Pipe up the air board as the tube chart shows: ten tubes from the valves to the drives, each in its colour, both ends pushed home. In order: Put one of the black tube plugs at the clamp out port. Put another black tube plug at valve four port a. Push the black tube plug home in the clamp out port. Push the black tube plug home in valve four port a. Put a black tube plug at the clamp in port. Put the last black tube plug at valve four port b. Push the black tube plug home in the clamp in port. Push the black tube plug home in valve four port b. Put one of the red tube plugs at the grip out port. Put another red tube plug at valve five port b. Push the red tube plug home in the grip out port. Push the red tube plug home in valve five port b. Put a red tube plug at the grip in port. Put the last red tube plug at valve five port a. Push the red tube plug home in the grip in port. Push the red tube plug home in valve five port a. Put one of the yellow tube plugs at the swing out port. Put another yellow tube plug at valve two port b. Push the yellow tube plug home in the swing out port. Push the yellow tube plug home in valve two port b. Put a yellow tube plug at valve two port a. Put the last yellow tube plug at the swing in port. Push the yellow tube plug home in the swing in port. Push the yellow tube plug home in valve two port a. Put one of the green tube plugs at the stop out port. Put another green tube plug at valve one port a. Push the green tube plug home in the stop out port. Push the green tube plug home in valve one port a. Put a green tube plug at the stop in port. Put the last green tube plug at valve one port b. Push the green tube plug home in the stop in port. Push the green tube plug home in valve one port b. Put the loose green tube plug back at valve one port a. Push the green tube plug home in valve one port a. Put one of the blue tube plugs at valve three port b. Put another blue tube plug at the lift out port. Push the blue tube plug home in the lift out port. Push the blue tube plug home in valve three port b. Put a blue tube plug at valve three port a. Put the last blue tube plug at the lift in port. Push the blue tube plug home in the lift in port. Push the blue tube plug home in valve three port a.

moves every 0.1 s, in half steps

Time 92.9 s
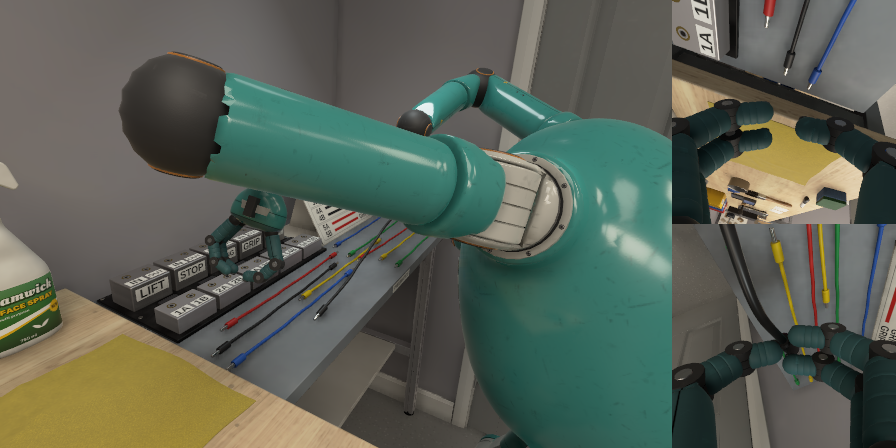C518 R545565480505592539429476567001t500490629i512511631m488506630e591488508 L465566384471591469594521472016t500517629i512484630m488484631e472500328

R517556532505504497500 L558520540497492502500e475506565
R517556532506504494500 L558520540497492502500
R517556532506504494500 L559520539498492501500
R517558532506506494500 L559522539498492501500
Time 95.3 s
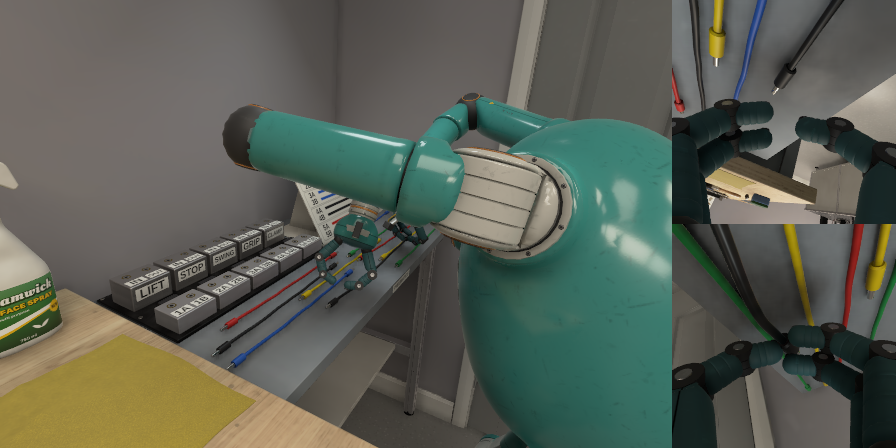C518 R553588495517586548433475570001t500490629i512511631m488506630e589503513 L504586417472586458596525486016t500517629i512484630m488484631e472511391

L485520510
L488512507500504500500
L493506504
hold
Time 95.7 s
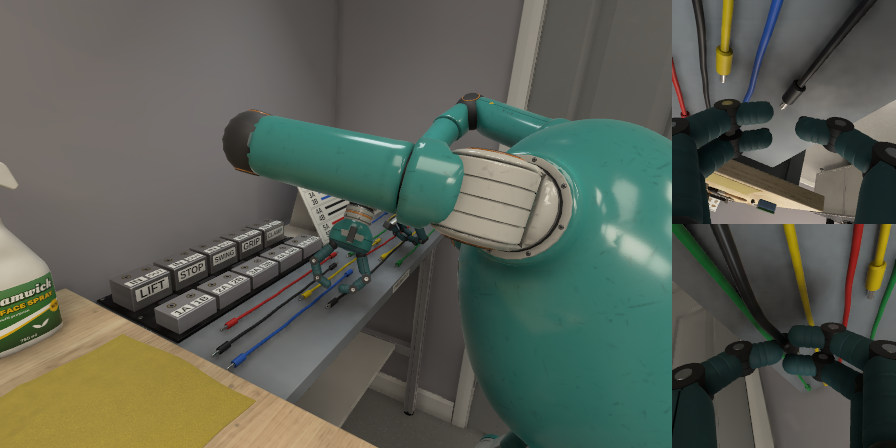C518 R553588495517586548433475570001t500490629i512511631m488506630e590503513 L502589418471586459596525484016t500517629i512484630m488484631e472513391

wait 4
L500498500
hold
hold
hold
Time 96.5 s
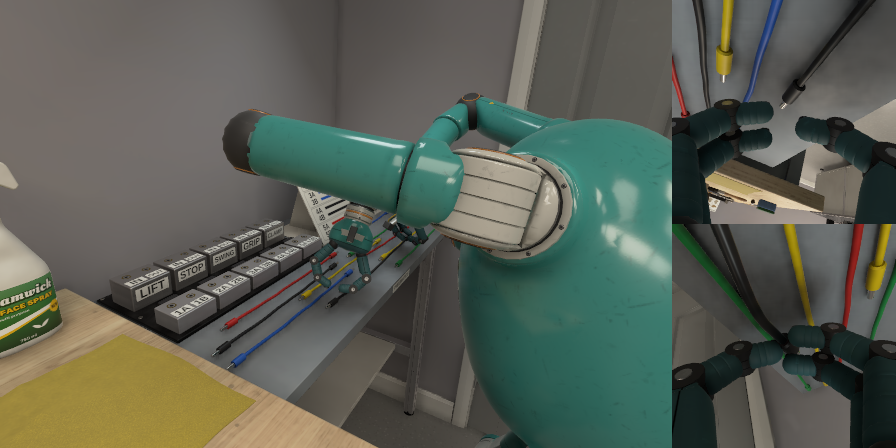C518 R553588495517586548433475570001t500490629i512511631m488506630e590503513 L502589418471586459596525484016t500517629i512484630m488484631e472512391

L502506499
L502514499
L501524497
L501530497
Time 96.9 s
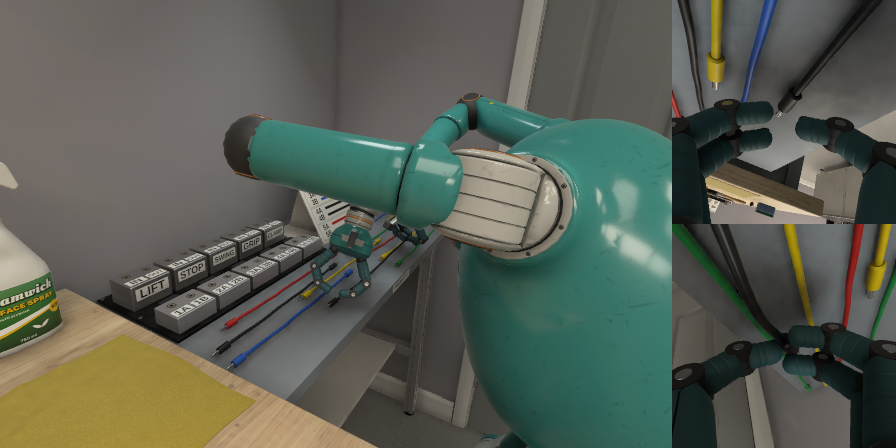C518 R553588495517586548433475570001t500490629i512511631m488506630e590503513 L502591418471586459596525484016t500517629i512484630m488484631e472514391

L501528497
L500522500
L500514500
L500508500
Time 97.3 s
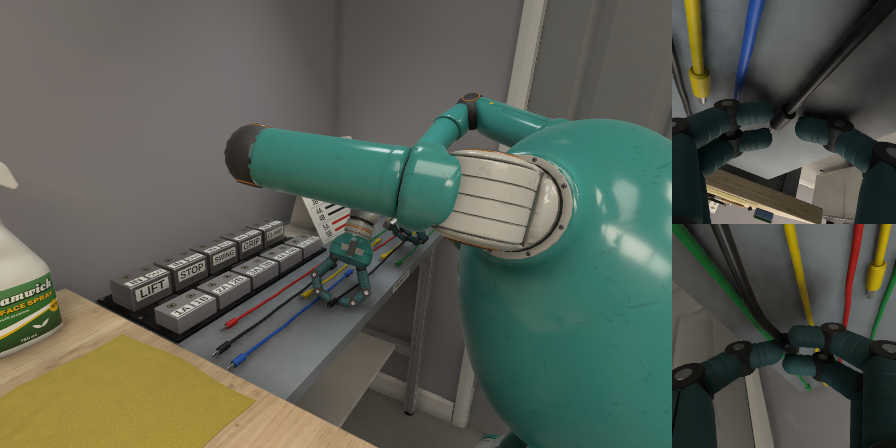C518 R553588495517586548433475570001t500490629i512511631m488506630e590503513 L502596418471586459596525484015t500517629i512484630m488484631e472517392

hold
hold
L498506501
Lt500497501i500504500m500504500
Lt500496501i500505500m500505500
